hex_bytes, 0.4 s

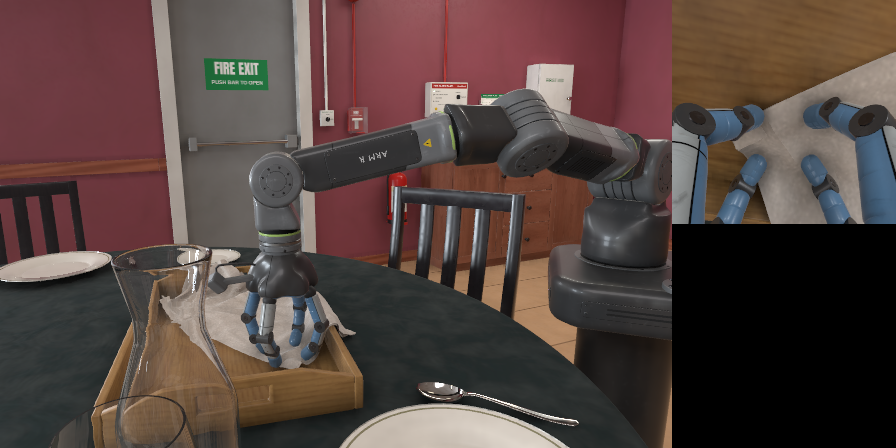R -82 322 645, 0 100 -1, 32 1 95, 50, tips 0 -33 147, 32 0 147, 0 33 147, -33 0 147. Camera 347, 0 21 98, 100 2 0

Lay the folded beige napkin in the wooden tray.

800800800800800800C258008628017A48008018007A380185D800801
